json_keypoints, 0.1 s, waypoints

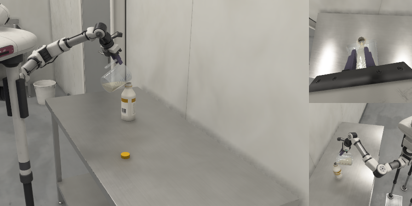R 748 -357 370, 49 -25 -83, -44 -90 0, 22. Camera -1137 -1161 899, 89 28 -35, 31 -95 3
{"arm": {"points": [688.6, -327.2, 469.9, 756.9, -338.1, 369.7, 738.2, -375.6, 369.8]}}

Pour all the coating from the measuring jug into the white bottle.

{"arm": {"points": [689.1, -327.6, 470.8, 752.5, -348.3, 370.5, 743.5, -366.3, 370.6]}}
